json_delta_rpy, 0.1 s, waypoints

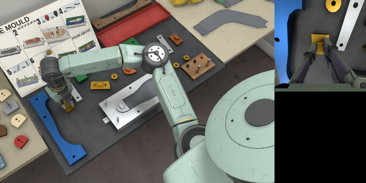R 727 227 34, 0 0 -100, 16 -99 0, 16. Base. Camera 143 312 1038, 39 -31 -87, -60 -80 2

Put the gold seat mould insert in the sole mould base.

{"arm": {"position": {"x": 0.8, "y": 0.0, "z": 35.6}, "rotation": {"roll": -0.2, "pitch": -0.2, "yaw": 0.0}, "grip": 0.05}, "base": {"forward": -0.3, "left": 0.5, "turn_left": 0.0}}
